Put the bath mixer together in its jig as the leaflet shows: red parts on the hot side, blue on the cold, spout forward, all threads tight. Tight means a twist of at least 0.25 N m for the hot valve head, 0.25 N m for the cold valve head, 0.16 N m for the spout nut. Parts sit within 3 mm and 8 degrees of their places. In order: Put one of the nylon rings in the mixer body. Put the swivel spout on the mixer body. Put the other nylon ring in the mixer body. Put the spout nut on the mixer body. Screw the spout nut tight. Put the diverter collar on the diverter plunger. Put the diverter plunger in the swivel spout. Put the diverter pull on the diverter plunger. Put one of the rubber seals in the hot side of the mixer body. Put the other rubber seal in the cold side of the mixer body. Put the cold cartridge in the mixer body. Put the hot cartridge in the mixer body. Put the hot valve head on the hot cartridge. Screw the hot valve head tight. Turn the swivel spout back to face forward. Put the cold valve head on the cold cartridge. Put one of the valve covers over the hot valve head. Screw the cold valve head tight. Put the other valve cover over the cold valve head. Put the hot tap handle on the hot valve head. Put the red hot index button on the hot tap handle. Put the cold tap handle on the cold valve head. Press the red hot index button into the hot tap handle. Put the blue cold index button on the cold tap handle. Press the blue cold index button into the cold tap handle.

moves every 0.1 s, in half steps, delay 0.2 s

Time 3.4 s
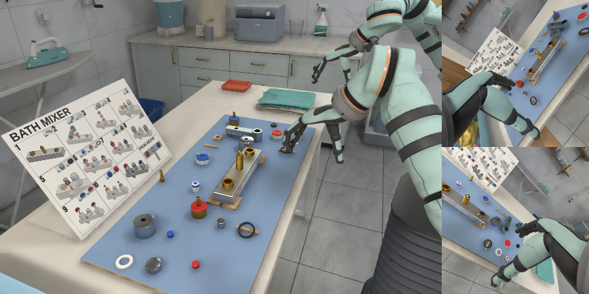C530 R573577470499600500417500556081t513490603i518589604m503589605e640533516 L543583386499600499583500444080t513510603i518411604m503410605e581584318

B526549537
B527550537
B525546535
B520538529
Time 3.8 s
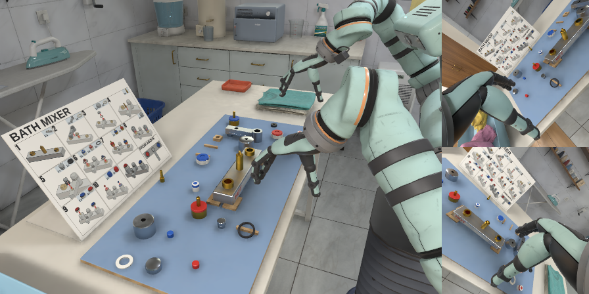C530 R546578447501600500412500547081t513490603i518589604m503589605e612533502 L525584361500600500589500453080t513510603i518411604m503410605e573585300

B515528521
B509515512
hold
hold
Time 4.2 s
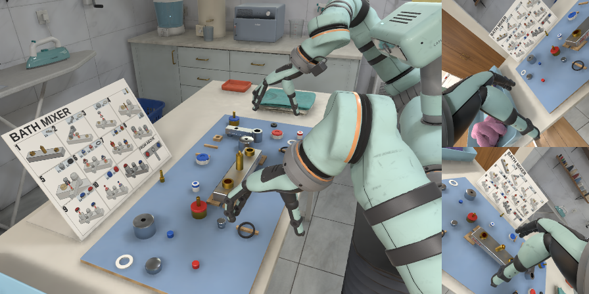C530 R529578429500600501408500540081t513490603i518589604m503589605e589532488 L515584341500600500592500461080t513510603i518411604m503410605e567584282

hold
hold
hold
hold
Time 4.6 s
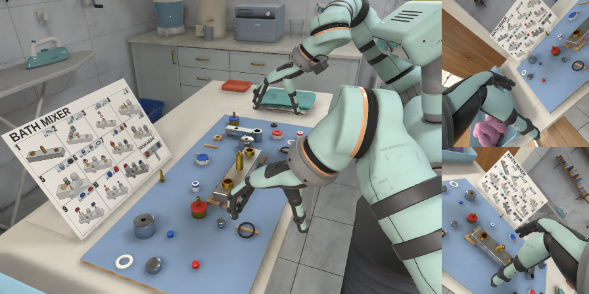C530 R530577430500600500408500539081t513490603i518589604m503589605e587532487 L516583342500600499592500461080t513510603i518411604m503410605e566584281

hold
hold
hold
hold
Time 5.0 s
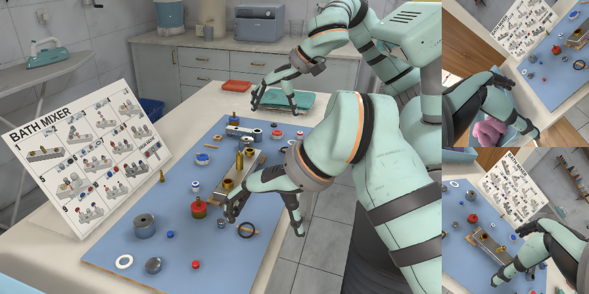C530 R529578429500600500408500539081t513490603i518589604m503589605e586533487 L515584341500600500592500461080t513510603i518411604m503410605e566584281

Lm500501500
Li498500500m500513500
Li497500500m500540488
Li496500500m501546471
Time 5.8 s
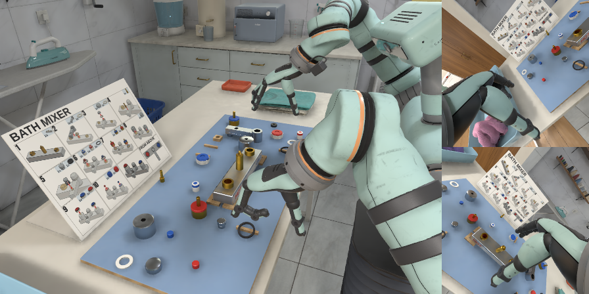C530 R529578429500600500408500539081t513490603i518589604m503589605e586533487 L515584341500600500592500461061t513510603i513411604m505462568e566584281

hold
R501502517500508500500t500502501i500498501m500499500 L490504507500504500500t500498501i500502501m500500499
R499512548500524500500t500507502i500496501m500497500 L465516519500510500500t500494502i500507502m500500498
R495520567500534500500t500501500i500499500m500499500 L448524528500512500500t500499500i500501500m500500499
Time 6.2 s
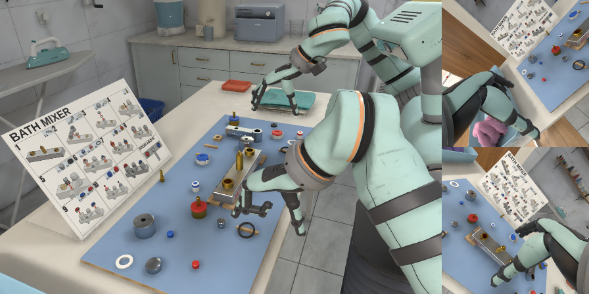C530 R529578430500600500408500540081t513490603i518589604m503589605e586533487 L515584341500600500592500460060t513511603i513412604m505463563e566584281

R493524573500536500500t500501500i500499500m500498500 L440526532499514502500t500498500i499500500
R495526574500536500500t500501500i500499500m500499500 L440526532501514502500t500499500i500501500m500500501
R496524570502538501500t500506501i500495501m500498500 L445526532501514502500t500498500i500502500
R495522567502538501500t500503500i500497500m500498500 L445528530501514502500t500496501i500503501
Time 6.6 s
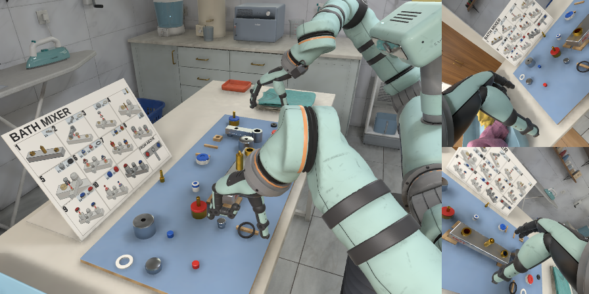C530 R528583444500600500421501562081t513493604i518586605m503587605e588534491 L503590347501600499587499451055t513507604i513414605m505463562e562582283

R494524569502536501500t500503500i500498500m500499500 L443528529501514502500t500490502i500508502m500500499
R494526571502536501500t500511501i500493501m500496500 L443528531501514502500t500497499i500504498m500501500
R495526574500538500500t500501500i500498500m500495500 L442528533501514502500t500496500i500504500m500500499
R495526574500538500500t500501500i500497500m500495500 L443528531499514502500t500488501i500510501m500500498
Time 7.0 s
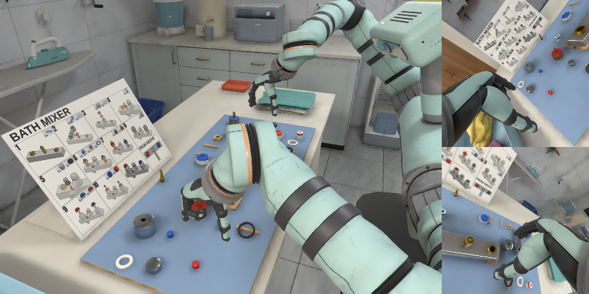C530 R526589459500600500442500581073t513498605i518582605m503585605e589536496 L490597354501600500582499442046t513501605i513421607m505463562e556576288

R494526571502536501500t500499500i500501500m500499500 L443528531501514502500t500500497i500500495m500500501
R494524571502536501500t500511500i500494500m500497500 L441526531501514504500t500501493i500499493m500500501
R496524572502536501500t500500499i500499500 L439526530501514504500t500503493i500496493
R496524570500536500500t500501499i500498499m500495500 L441526531501514502500t499499493i499500494
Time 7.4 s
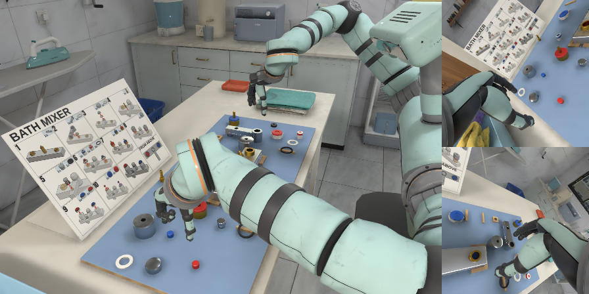C530 R523596477500600500471500596063t513503605i518577606m503580605e588540501 L474605361500600499574499432039t513496603i513426602m505464562e547564299

R496526570500536500500m500499500 L441524531501514502500t500496499i500505499
R495524567502536501500t500510500i500493500m500496500 L441524531499514502500t500489499i501512498m500500498
R495524565502536501500t500502500i500497500m500496500 L441526531499514502500t500498496i500502497m500500501
R495524565501536502500t500502500i500497500m500495500 L445528530501514502500t500496498i500503499m500500499
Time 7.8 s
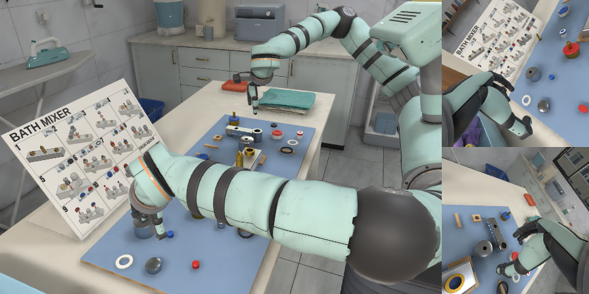C530 R522602491501600500495500600059t513505604i518575605m504577605e588543504 L462611367500600499567499426035t513494598i513428598m505464562e539560310

R497526568501536502500t500502500i500498500m500499500 L452528530501514502500t500505498i500495498m500500501e453540561
R495526567500538500500t500509500i500494500m500498500 L461532526501512502500t500501496i500499496
R493526560500536500500t500501500i500498500m500496500 L472538517t500496500i500505499m500500499
R495530544502528501500t500506500i500495500 L481538513t500501499i500500498m500500501
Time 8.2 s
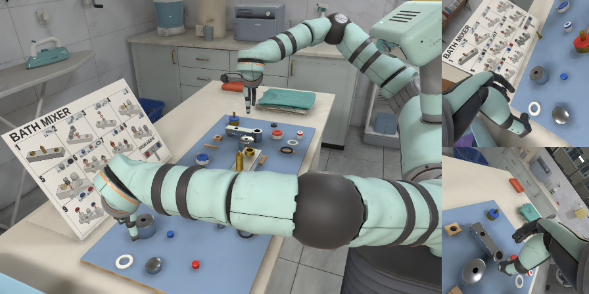C530 R520608506500600500524500597049t513510605i518570605m504573605e585547506 L450618373500600499558499419032t513491595i513430595m505464562e529564324

R498536527t500497500i500501500e481538509 L489538509t500499498i500500499
R500540515 L495530503t501493497i501505498m500500499
R502544507 L499514502t500501498i500499499m500499500
R502534501 L504502501m500499500
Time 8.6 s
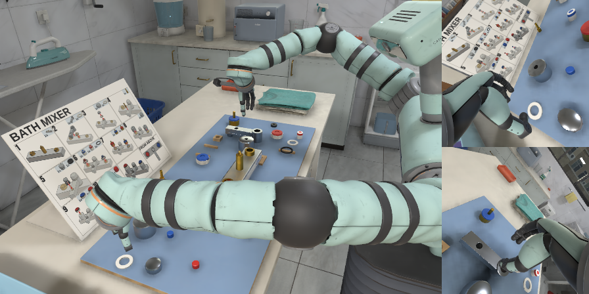C530 R518616515501600500540499592042t513513605i518567605m504569605e581554507 L445627375500600500557500418029t513490592i513432593m505464563e524571330

R502514501 Li499496499m500500501
hold
hold
hold
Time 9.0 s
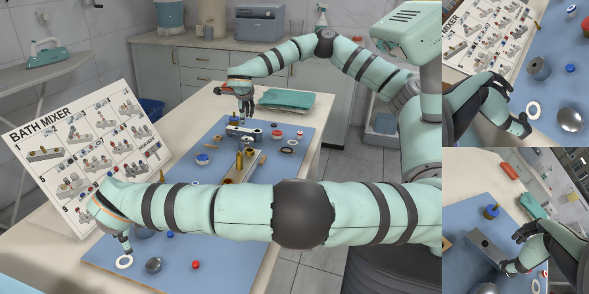C530 R518622515500600501539499592045t513511605i518569605m504569605e580558509 L445628375499600500557500418031t513491591i513431591m505463563e524572331

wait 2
R504496499 L506492500
R506494500
hold
L506496502
R502498501
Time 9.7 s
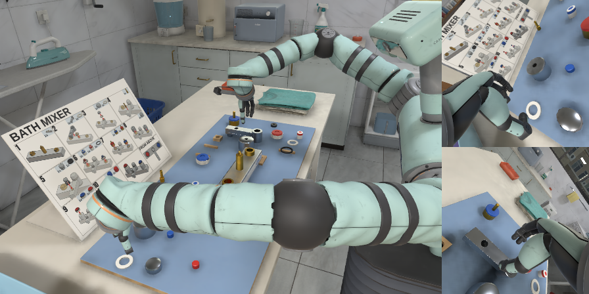C530 R518622515500600501539499592045t513511605i518569605m504569605e580558509 L445628375499600500557500418031t513491591i513431591m505463563e524572330

hold
L513480491
L527458479
L536446471
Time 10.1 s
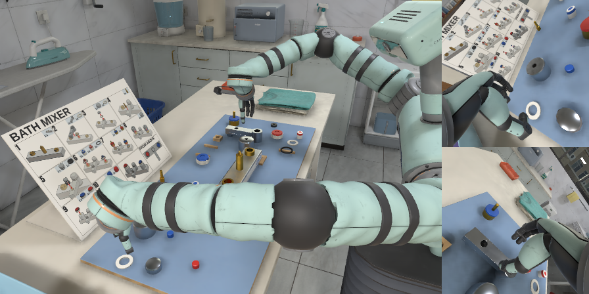C530 R518622515500600501539499592045t513511605i518569605m504569605e580558509 L445628375499600500557500418031t513491591i513431591m505463563e524571330

L536444469
L536444469
L536444471
L536444471
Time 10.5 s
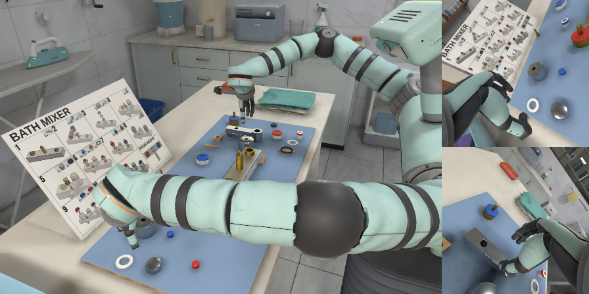C530 R519622515500600501539499592045t513511605i518569605m504569605e580558509 L451618369499600500557501418031t513491591i513431591m505463563e530565321

L534446470
L525462480
hold
L504494501
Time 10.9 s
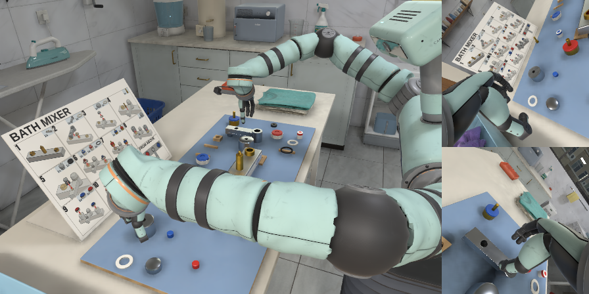C530 R518622515500600501539499592045t513511605i518569605m504569605e580558509 L458607363499600500557501418031t513491591i513431591m505463563e536562312

hold
hold
L504494499
L504490493499498502500
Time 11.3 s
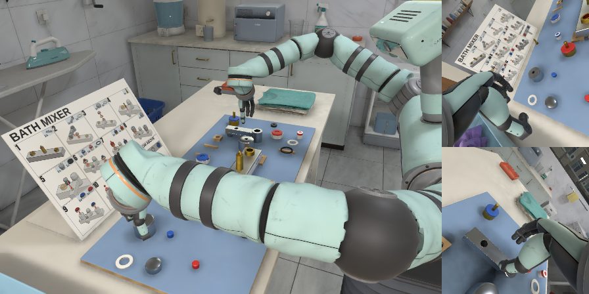C530 R518622515500600501539499592045t513511605i518569605m504569605e580558509 L459605362499600500557500418031t513491591i513431591m505463563e537562311

L501484482499496504500
L499478468498494506500
L496470457498490506500
L497466445498488508500e514492487
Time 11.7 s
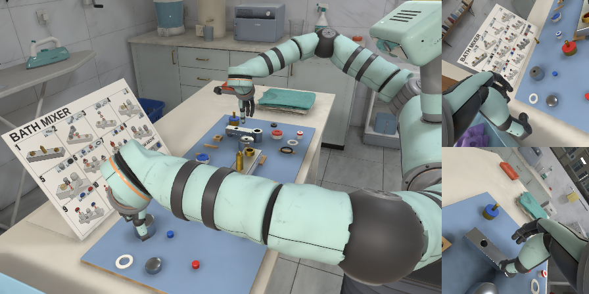C530 R518622515500600501539499592045t513511605i518569605m504569605e580558509 L459604360498600500558501419031t513491591i513431591m505463563e538561310

L498466435498486508500
L501464427498484508500e521498477
L502468421500482508500
L505476418502482507500e522506473
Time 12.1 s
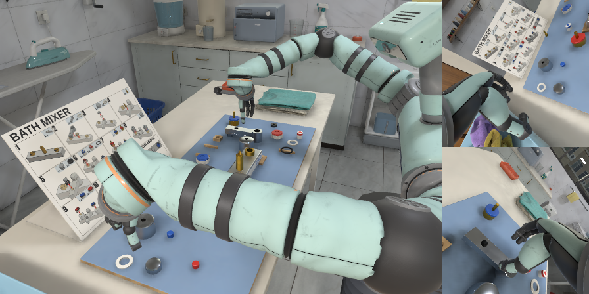C530 R519622515500600501539499592045t513511605i518569605m504569605e580558509 L458598348493600498565503424031t513491591i513431591m505463563e542561305

L505488418505482504500
L506498424506484502500
L505512433507484498500
L505524449509486497500
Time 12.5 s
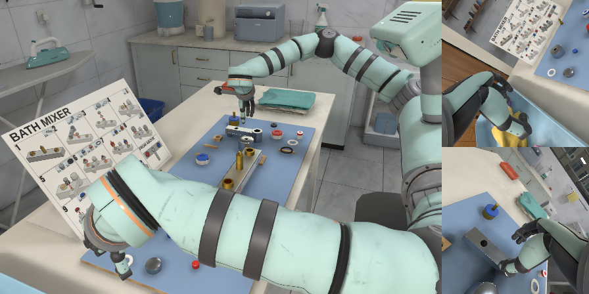C530 R519622515500600501539499592045t513511605i518569605m504569605e580558509 L458593330488599499575508434031t513491591i513431591m505463563e548564298

L503536470512492495500e496538484
L497544489512496495500e484550489
L490552514513500491500
L489552538509506490500
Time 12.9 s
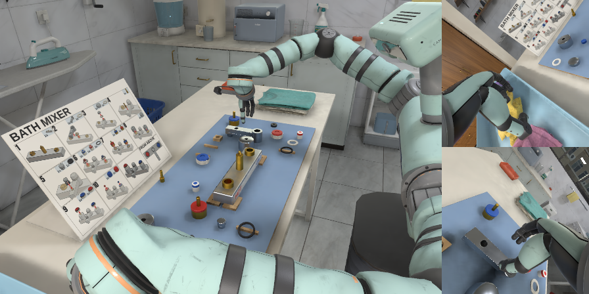C530 R519622515500600501539499592045t513511605i518569605m504569605e580559509 L457600317491599506581511443031t513491591i513431591m505463563e549576292

L487546559507510492500e459550517
L484536575504512493500e452538528
L485524587502514494500e450530535
L484516595499518498500e446522542
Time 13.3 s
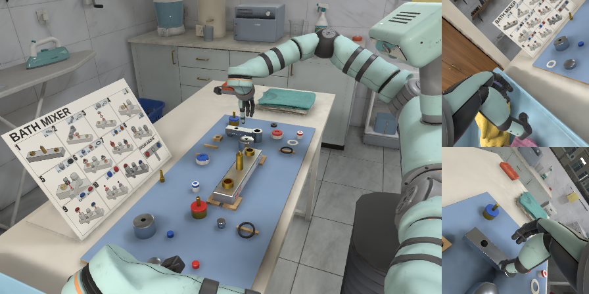C530 R518622515500600501539499592045t513511605i518569605m504569605e580558509 L454611325498599513580510440031t513491591i513431591m505463563e543582294

L488504599496518499500e449510547
L490494597494518500500e452502550
L494482590493518502500e458492550
L499482581493516504500e461490547
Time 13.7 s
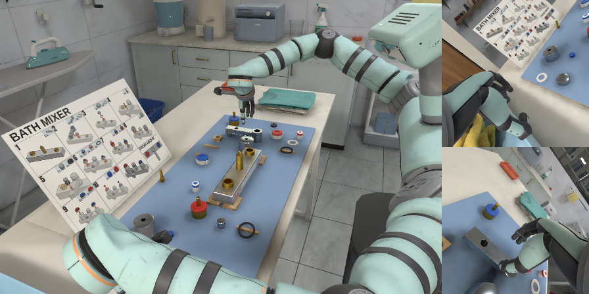C530 R519622515501600501539499592045t513511605i518569605m504569605e580559509 L450616345503599512572506431031t513491591i513431591m505463563e532586302

L499478573490514505500
L500476563490512505500e474486540
L502476549493510504500
L504480535494506505500e486486527
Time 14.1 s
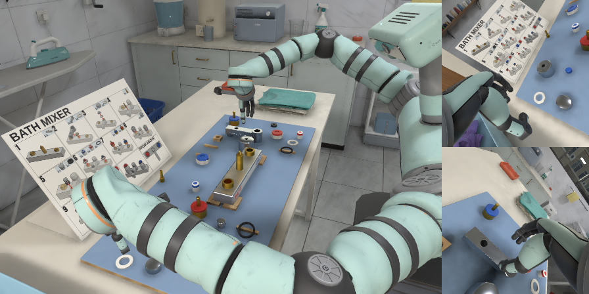C530 R519622515500600501539499592045t513511605i518569605m504569605e580559509 L448612363503600505562502422031t513491591i513431591m505463563e524584312

L505484524497504503500
L504488514
hold
hold
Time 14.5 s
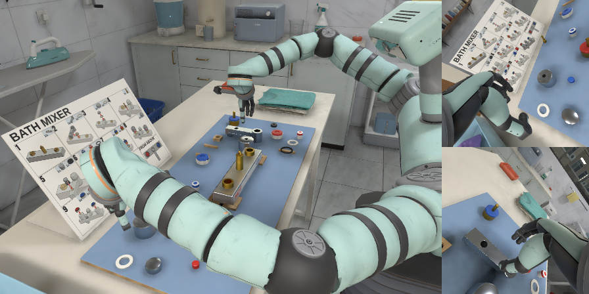C530 R519621515500600501539499592045t513511605i518569605m504569605e580558509 L448608372500600500558500418031t513491591i513431591m505463563e521580317

hold
hold
hold
L504502501
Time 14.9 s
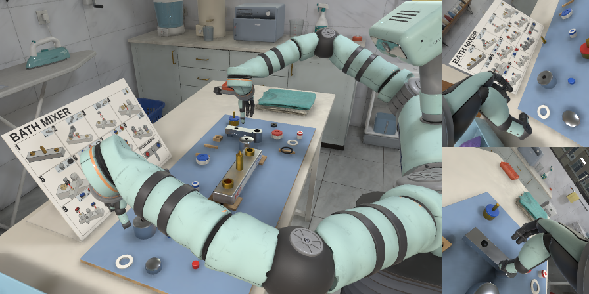C530 R518622515500600501539499592045t513511605i518569605m504569605e580558509 L448609372500600500558500418031t513491591i513431591m505463563e521580317

L497532503
L492562506
L490572505
L492572506499500502500
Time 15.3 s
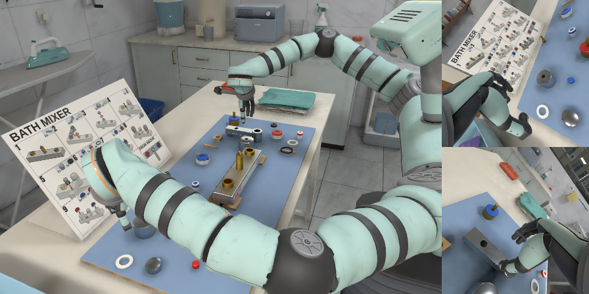C530 R519622515500600501539499592045t513511605i518569605m504569605e580558509 L448612373500600500557500418031t513491591i513431591m505463563e521581317

L494568507e490528514
L496560507
L498550506
L499542504
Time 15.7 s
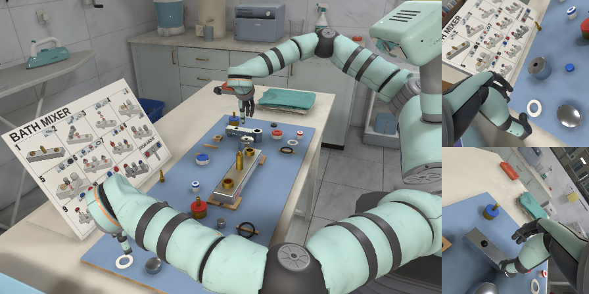C530 R518622515500600501539499592045t513511605i518569605m504569605e580558509 L445629374500600500557500418031t513491591i513431591m505463563e520588318

L499532502
L502526501
L504518501
L503508503
